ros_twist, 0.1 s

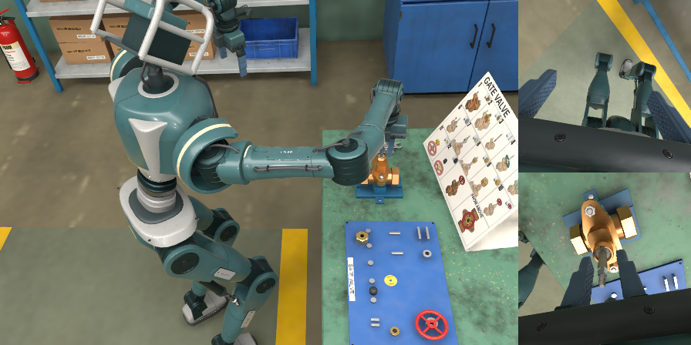R 517 -294 145, 0 0 -100, 71 -71 0, 29. L 314 161 287, 0 0 -100, 0 -100 0, 110. Base. Camera -250 -1054 1196, 31 62 -72, 84 -53 -9

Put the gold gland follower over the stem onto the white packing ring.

right_twist: {linear: {x: -0.110, y: -0.145, z: -0.028}, angular: {x: 0.00, y: 0.00, z: 0.52}}
right_gripper: {position: 0.032}
left_twist: {linear: {x: 0.000, y: 0.000, z: 0.000}, angular: {x: 0.00, y: 0.00, z: 0.00}}
left_gripper: {position: 0.110}
cmd_vel: {linear: {x: 0.000, y: 0.000}, angular: {z: 0.00}}
